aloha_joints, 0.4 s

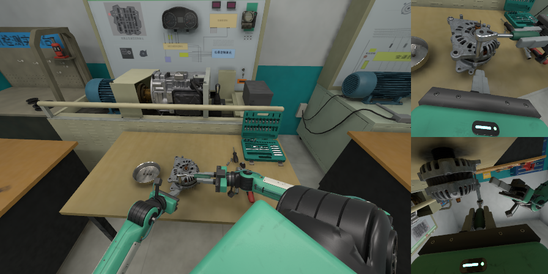R joints -29 49 3 112 -30 29 71, 470 -342 150, 74 67 -5, -67 75 0, 21. L joints 29 2 -61 93 -150 49 -4, 508 -233 97, 32 -76 -57, -92 -39 0, 0. Torso joints 680. Camera 118 -62 734, 59 -52 -62, -67 -75 0
[0.505, 0.042, -1.059, 1.617, -2.615, 0.855, -0.067, 0.00, -0.504, 0.853, 0.060, 1.946, -0.524, 0.501, 1.241, 0.19, 0.680]

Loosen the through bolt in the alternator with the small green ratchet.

[0.502, 0.044, -1.060, 1.618, -2.617, 0.852, -0.067, 0.00, -0.038, 0.936, -0.169, 1.531, -0.625, 1.176, 1.388, 0.00, 0.681]
